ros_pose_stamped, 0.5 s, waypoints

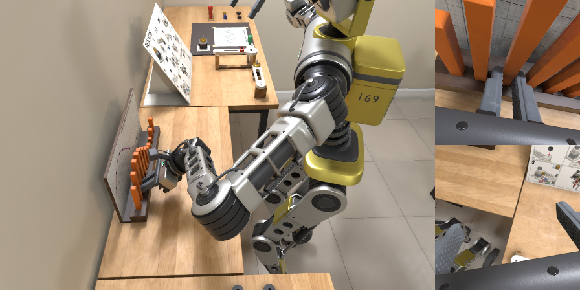R 335 -279 377, 41 41 -82, 71 -70 1, 110. L 474 291 57, 73 24 -64, 32 -95 1, 13. Base. Camera 101 781 769, 21 -69 -69, -96 -29 0
right_pose: {position: {x: 0.3349, y: -0.2791, z: 0.3770}, orientation: {x: -0.880, y: -0.368, z: -0.279, w: 0.114}}
right_gripper: {position: 0.1100}
left_pose: {position: {x: 0.4735, y: 0.2908, z: 0.0565}, orientation: {x: -0.894, y: -0.148, z: -0.418, w: 0.066}}
left_gripper: {position: 0.0129}
base: {forward: 0.0000, left: 0.0000, turn_left: 0.000}

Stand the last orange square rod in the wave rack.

left_pose: {position: {x: 0.4688, y: 0.2893, z: 0.0615}, orientation: {x: -0.894, y: -0.148, z: -0.418, w: 0.066}}
left_gripper: {position: 0.0279}
